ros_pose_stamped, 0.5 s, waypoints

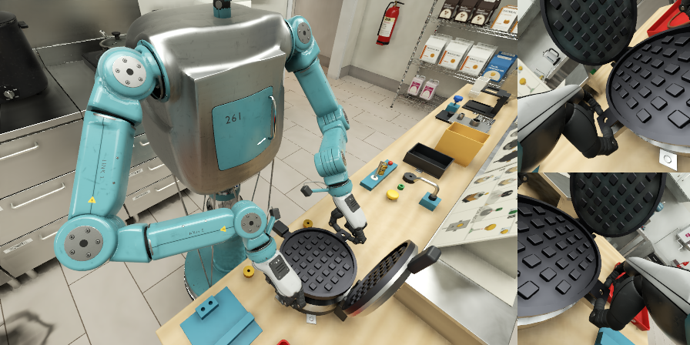R 444 -161 878, 3 -1 -100, 100 -1 3, 14, tips 18 26 106, 18 67 108, 6 45 63. L 446 87 880, 2 0 -100, -100 1 -2, 14, tips 17 -26 107, 17 -67 107, 6 -45 63. Base. Camera 578 -393 1495, -53 52 -67, 68 73 4
right_pose: {position: {x: 0.4436, y: -0.1610, z: 0.8780}, orientation: {x: 0.712, y: 0.702, z: 0.010, w: 0.014}}
right_gripper: {position: 0.0141}
right_thumb: {thumb_x: 0.0175, thumb_y: 0.0265, thumb_z: 0.1064}
right_index: {index_x: 0.0179, index_y: 0.0666, index_z: 0.1076}
right_middle: {middle_x: 0.0061, middle_y: 0.0446, middle_z: 0.0630}
left_pose: {position: {x: 0.4465, y: 0.0872, z: 0.8798}, orientation: {x: -0.703, y: 0.712, z: -0.007, w: 0.008}}
left_gripper: {position: 0.0141}
left_thumb: {thumb_x: 0.0170, thumb_y: -0.0265, thumb_z: 0.1067}
left_index: {index_x: 0.0173, index_y: -0.0666, index_z: 0.1072}
left_middle: {middle_x: 0.0062, middle_y: -0.0446, middle_z: 0.0629}
base: {forward: 0.0000, left: 0.0000, turn_left: 0.000}

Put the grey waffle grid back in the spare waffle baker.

right_pose: {position: {x: 0.4437, y: -0.1614, z: 0.8704}, orientation: {x: 0.712, y: 0.702, z: 0.011, w: 0.014}}
right_gripper: {position: 0.0001}
right_thumb: {thumb_x: 0.0193, thumb_y: 0.0432, thumb_z: 0.0984}
right_index: {index_x: 0.0203, index_y: 0.0515, index_z: 0.1004}
right_middle: {middle_x: 0.0061, middle_y: 0.0446, middle_z: 0.0629}
left_pose: {position: {x: 0.4471, y: 0.0880, z: 0.8708}, orientation: {x: -0.704, y: 0.710, z: -0.006, w: 0.006}}
left_gripper: {position: 0.0002}
left_thumb: {thumb_x: 0.0201, thumb_y: -0.0424, thumb_z: 0.0989}
left_index: {index_x: 0.0193, index_y: -0.0535, index_z: 0.1020}
left_middle: {middle_x: 0.0062, middle_y: -0.0447, middle_z: 0.0628}
base: {forward: 0.0001, left: 0.0000, turn_left: 0.000}
